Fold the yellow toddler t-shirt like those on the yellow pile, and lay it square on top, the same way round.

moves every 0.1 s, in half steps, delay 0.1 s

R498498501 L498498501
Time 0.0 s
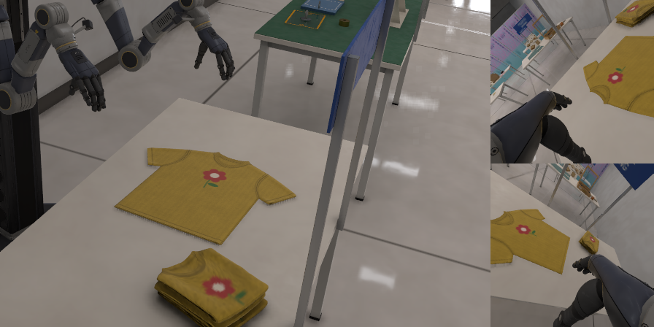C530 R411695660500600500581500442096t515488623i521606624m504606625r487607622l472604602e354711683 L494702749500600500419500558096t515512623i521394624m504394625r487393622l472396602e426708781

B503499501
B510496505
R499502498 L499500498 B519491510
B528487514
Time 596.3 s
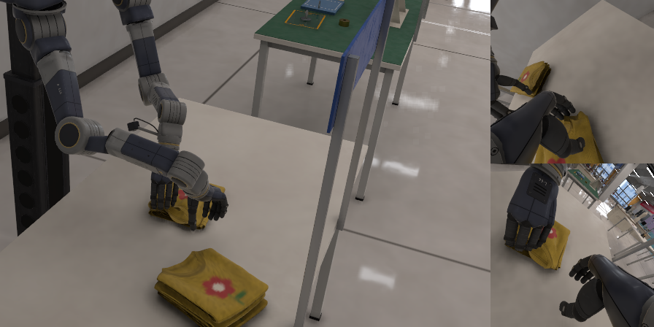C530 R499738591501600500548500588051t515514624i521579625m504579625r487580622l472582609e421690599 L467748624499600507499493600050t515486624i521420626m504421625r488420622l472419609e451710720

hold
hold
hold
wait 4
L498500492493500499500
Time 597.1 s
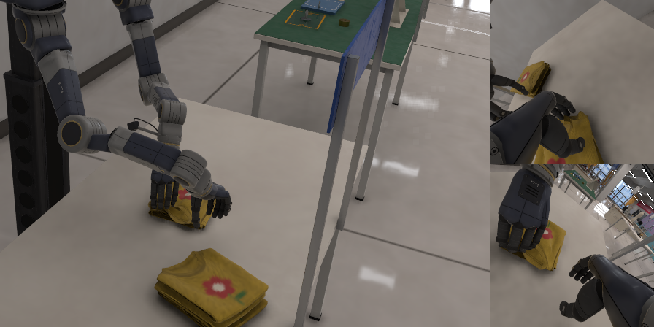C530 R500738591501600501549499587051t515514624i521579625m504579625r487580622l472582609e422690599 L467748625499600507499493600050t515486624i521420626m504421625r488420622l472419609e451710720

L497500484485500501500
L496502482482500500500
L497502479482500500500
L496502478488500499500
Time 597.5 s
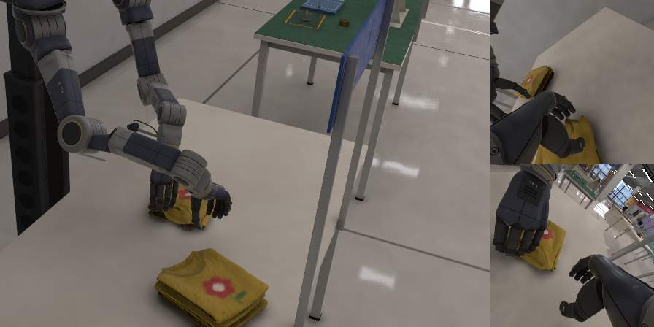C530 R500738591501600501549499587051t515514624i521579625m504579625r487580622l472582609e422690599 L467748620499600497500503600050t515486624i521420626m504421625r488420622l472419609e449711722

R498498501 L496500478
L495500476
L494502474
L492500475
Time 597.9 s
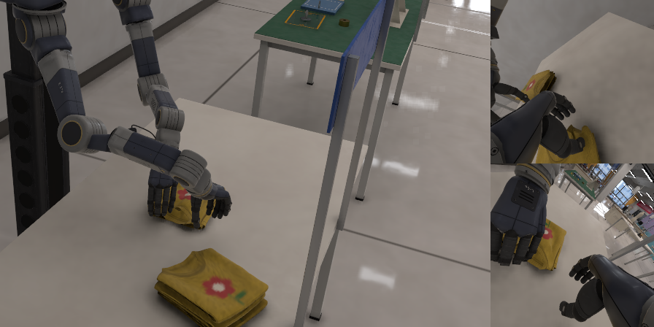C530 R500738591501600501549499587051t515514624i521579625m504579625r487580622l472582609e422690599 L466749614499600493500507600050t515486624i521420626m504421625r488420622l472419609e451709718

L491498478
L491498478
L490498476
L490496480
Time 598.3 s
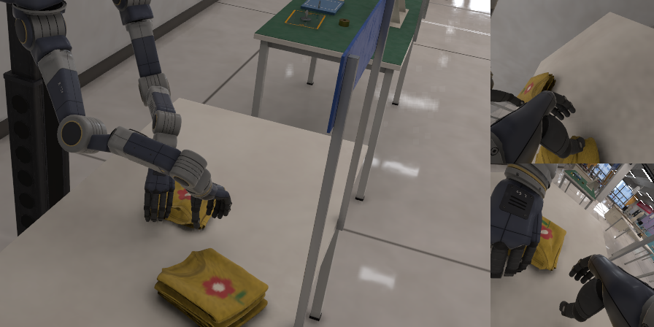C530 R500738591501600500549499587051t515514624i521579625m504579625r487580622l472582609e422690599 L464749608499600493500507600050t515486624i521420626m504421625r488420622l472419609e452707713

L488492486
L483480488
L480470492
L481466498
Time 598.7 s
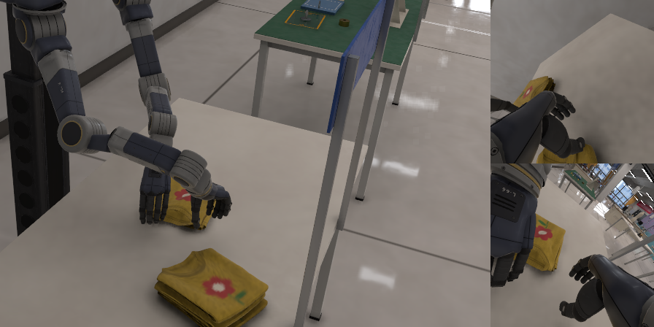C530 R500738591501600501549499587051t515514624i521579625m504579625r487580622l472582609e422690599 L461746605499600493499507600050t515486624i521420626m504421625r488420622l472419609e452706710

L482466504
L482470513500492500500
L482474522500484500500
L478476533500482500500
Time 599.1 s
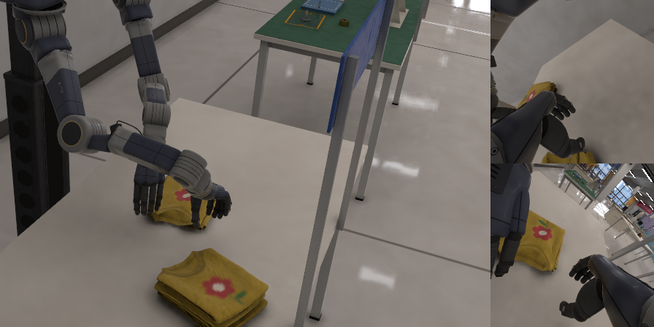C530 R500738591501600501549499587051t515514624i521579625m504579625r487580622l472582609e422690599 L458740606499600493495507600050t515486624i521420626m504420625r488420622l472419609e450707712

L475476544500482500500
L475476553500482500500
L477478558500482500500
L478480560500482500500
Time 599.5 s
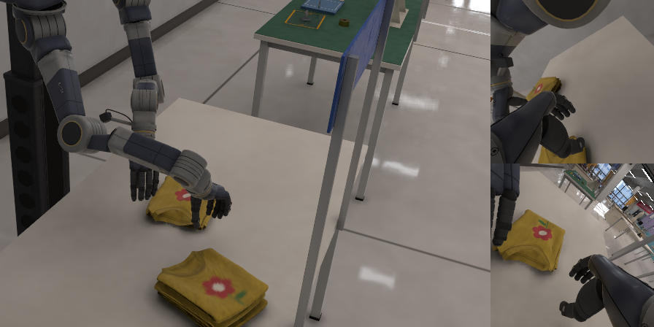C530 R500738591501600501549499587051t515514624i521579625m504579625r487580622l472582609e422690599 L453734616500600492481508598050t515486624i521420626m504420625r488420622l472419609e445712720

L481482561503484501500
L485486561503484501500
L491488558500482500500
L497490553500480500500
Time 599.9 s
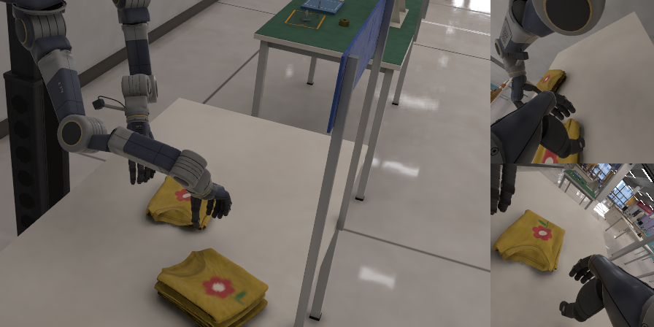C530 R500738591501600501549499587051t515514624i521579625m504579625r487580622l472582609e422690599 L449731629501600493468507595050t515486624i521420626m504420625r488420622l472419609e439715729

L503492547502480499500
L508494547502480499500
L509494549502480499500
L511494550500480500500
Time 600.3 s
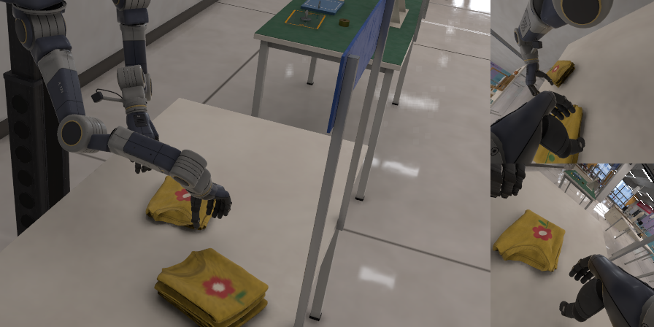C530 R500738591501600501549499587051t515514624i521579625m504579625r487580622l472582609e422690599 L451729639502600493454507588050t515486624i521420626m504420625r488420622l472419609e434717736

L513496549500480500500
L515496553502480499500
L516496555502480499500
L517496554500478500500
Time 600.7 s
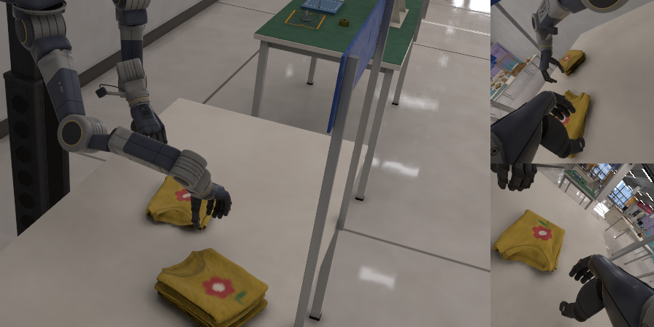C530 R500738591501600501549499587051t515514624i521579625m504579625r487580622l472582609e422690599 L454728650503600494441507580050t515486624i521420626m504420625r488420622l472419609e429717744

L520498555500478500500
L524498557500480500500
L525498559500480500500
L526498558502478499500
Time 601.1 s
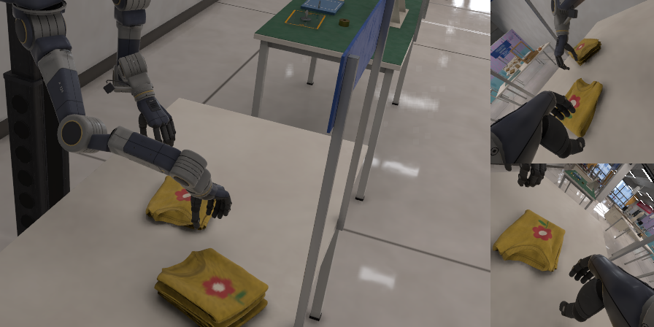C530 R500738591501600501549499587051t515514624i521579625m504579625r487580622l472582609e422690599 L459728663504600494428507569050t515486624i521420626m504420625r488420622l472419609e422716752

L529498559502478499500
L531498558500480500500
L532498556500480500500
L519498535
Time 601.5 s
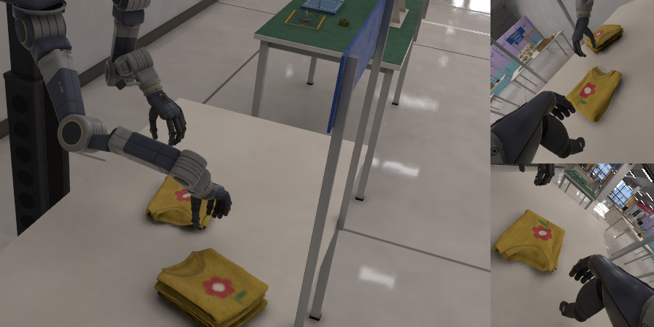C530 R500738591501600501549499587051t515514624i521579625m504579625r487580622l472582609e422690599 L467727675505600495418507557050t515486624i521420626m504420625r488420622l472419609e415714758

hold
hold
hold
hold
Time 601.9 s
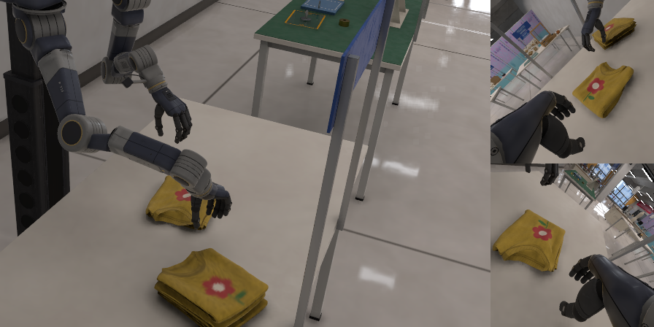C530 R500738591501600500549499587051t515514624i521579625m504579625r487580622l472582609e422690599 L468727678505600495416507554050t515486624i521420626m504420625r488420622l472419609e415714758

hold
L498500501
hold
L498500501
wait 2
R495498513t500492500i500509500m500508500r500509500l500508500 L502500508499500498500t500508500i500492500m500492500r500492500l500492500
R492498524498498501500t500483500i500517500m500517500r500517500l501513498 L505500515498500496500t500510500i500490500m500490500r500490500
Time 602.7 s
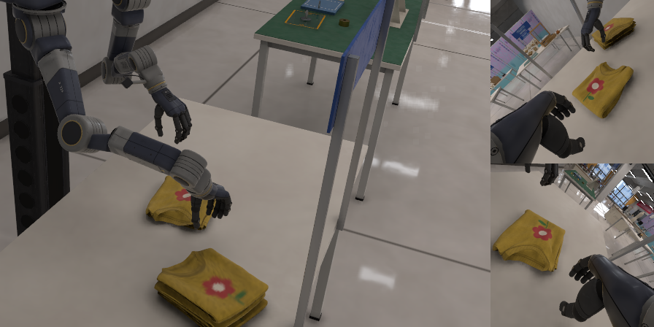C530 R500738591501600500549499587051t515514624i521579625m504580625r487580622l472582609e421690599 L468727678505600495416507554051t515486624i521420626m504420625r488420622l472418609e414714759

R490496529498496501500i500516500m500517500r500516500l501512497e487510502 L508500521498500496500
R489496532500496500500t500489500i500510500r500510500 L511500522496502497500l500497499
R487498537500494500500l500504499 L514498524496502495500
R486498540500494500500l499503499 L514498529496502493500
